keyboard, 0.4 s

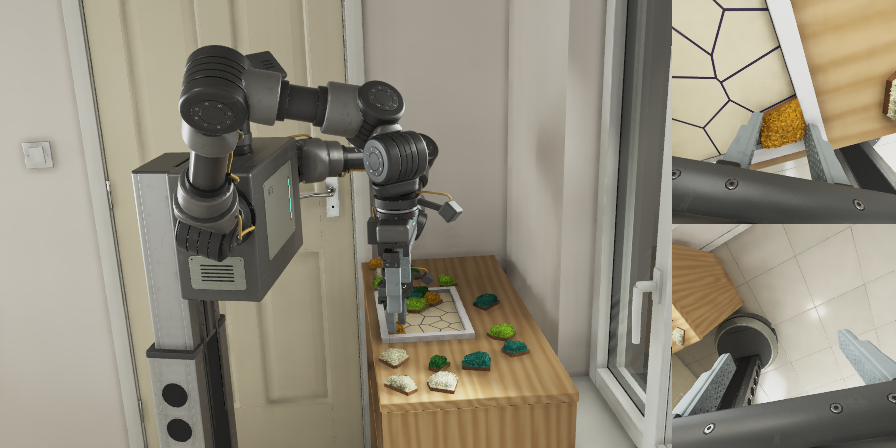R 73 462 1119, 0 100 0, -20 0 -98, 110. L 112 859 1848, 0 100 0, -52 0 -86, 45. Base. Camera 895, -2 30 95, 100 5 0

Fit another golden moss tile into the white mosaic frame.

L> r1 z15
